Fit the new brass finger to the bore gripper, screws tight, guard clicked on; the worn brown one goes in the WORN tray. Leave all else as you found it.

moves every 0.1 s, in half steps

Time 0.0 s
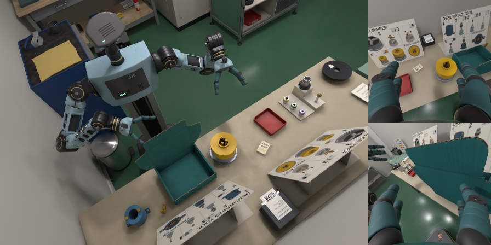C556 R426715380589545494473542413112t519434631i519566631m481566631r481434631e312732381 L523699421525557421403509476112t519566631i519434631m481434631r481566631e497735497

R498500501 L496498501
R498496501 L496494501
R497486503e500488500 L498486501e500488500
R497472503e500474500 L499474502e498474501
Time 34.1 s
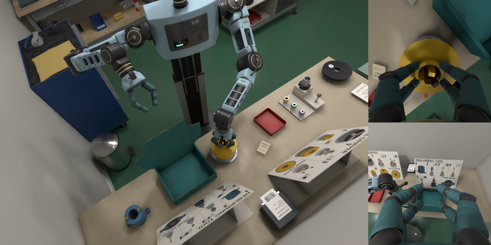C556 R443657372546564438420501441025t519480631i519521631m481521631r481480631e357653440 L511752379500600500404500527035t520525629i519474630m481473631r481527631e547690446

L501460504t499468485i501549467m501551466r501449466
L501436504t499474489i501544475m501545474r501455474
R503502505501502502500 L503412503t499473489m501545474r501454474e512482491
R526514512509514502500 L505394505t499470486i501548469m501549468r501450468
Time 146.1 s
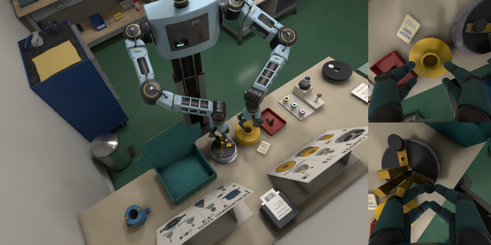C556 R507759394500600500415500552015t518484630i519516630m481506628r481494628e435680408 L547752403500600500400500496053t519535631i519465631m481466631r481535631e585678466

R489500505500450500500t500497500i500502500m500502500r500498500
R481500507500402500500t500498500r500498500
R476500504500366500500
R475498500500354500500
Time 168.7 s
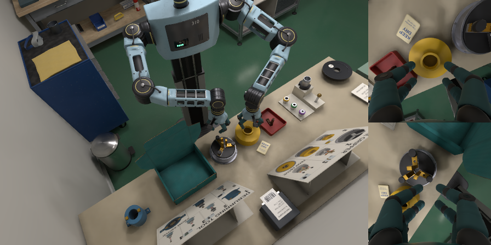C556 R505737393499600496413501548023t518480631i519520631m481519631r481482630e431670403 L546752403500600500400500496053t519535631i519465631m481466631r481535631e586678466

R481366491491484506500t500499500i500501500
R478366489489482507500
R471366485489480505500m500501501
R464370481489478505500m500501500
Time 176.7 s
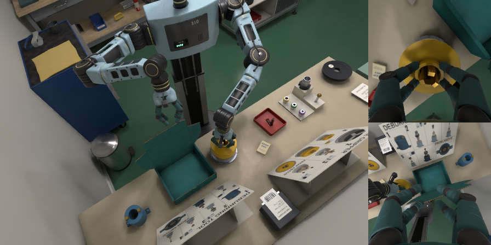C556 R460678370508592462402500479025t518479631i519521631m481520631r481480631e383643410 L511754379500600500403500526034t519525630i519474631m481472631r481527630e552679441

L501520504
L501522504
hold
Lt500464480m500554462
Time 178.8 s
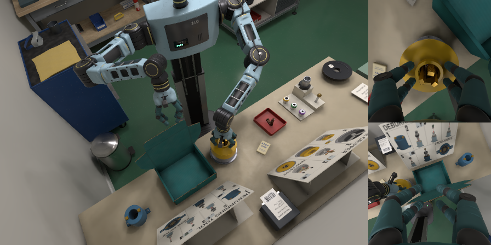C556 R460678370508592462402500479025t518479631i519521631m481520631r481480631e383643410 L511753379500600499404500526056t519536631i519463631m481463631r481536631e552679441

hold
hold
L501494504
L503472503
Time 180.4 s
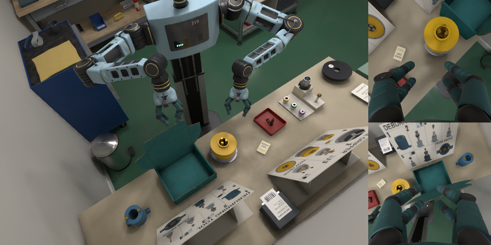C556 R460678370508592462402500479025t518479631i519521631m481520631r481480631e383643410 L531729410490592462403500526056t519536631i519464631m481463631r481536631e595671479

L542482571479500506500
L525488545486500504500
L510494522
hold
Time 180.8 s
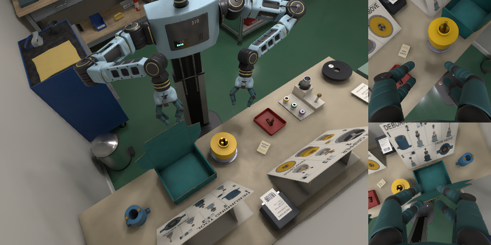C556 R460678370508592462402500479025t518479631i519521631m481520631r481480631e383643410 L537726419488587453403500526056t519536631i519464631m481463631r481536631e600665495

hold
hold
hold
hold
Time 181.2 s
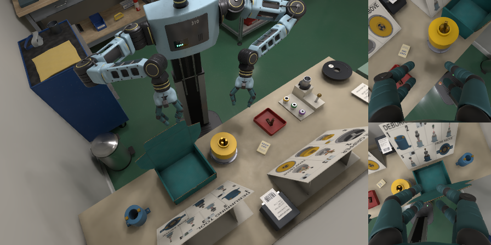C556 R460678370508592462402500479025t518479631i519521631m481520631r481480631e383643410 L537726418488587453403500526056t519536631i519464631m481463631r481536631e600665495

hold
L497498503
hold
hold
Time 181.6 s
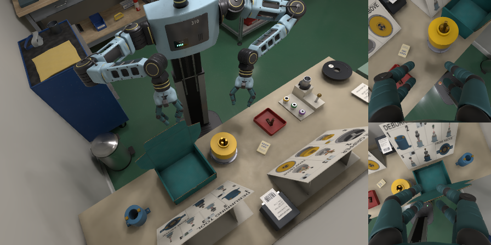C556 R460678370508592462402500479025t518479631i519521631m481520631r481480631e383643410 L537726419488587453403500526056t519536631i519464631m481463631r481536631e600665495

hold
hold
hold
hold
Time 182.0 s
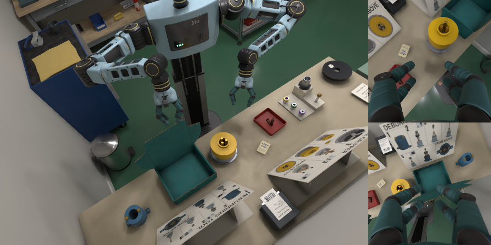C556 R460678370508592462402500479025t518479631i519521631m481520631r481480631e383643410 L537726419488587453403500526056t519536631i519464631m481463631r481536631e600665495

hold
hold
hold
hold
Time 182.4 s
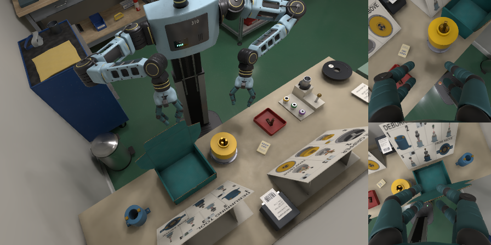C556 R460678370508592462402500479025t518479631i519521631m481520631r481480631e383643410 L537726419488587453403500526056t519536631i519464631m481463631r481536631e600665495

done
